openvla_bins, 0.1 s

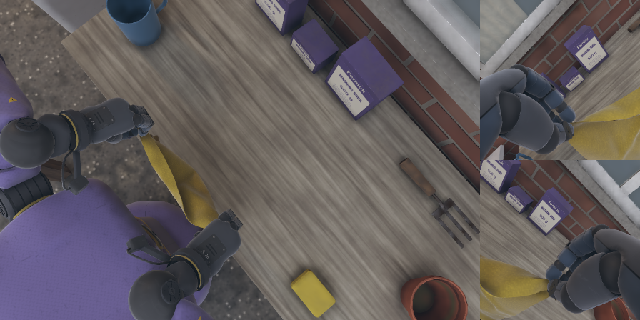R -37 126 701, 5 11 99, 77 -63 3, 0, tips 18 36 103, 26 47 105, 7 47 105. L -190 -57 726, 13 5 99, -82 57 8, 0, tips 17 -33 105, 26 -45 106, 7 -45 106. Camera 1041, -1 -13 -99

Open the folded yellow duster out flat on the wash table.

128 128 128 128 128 128 0 128 128 128 128 128 128 128 128 128 128 128 128 128 128 128 0 128 128 128 128 128 128 128 128 128
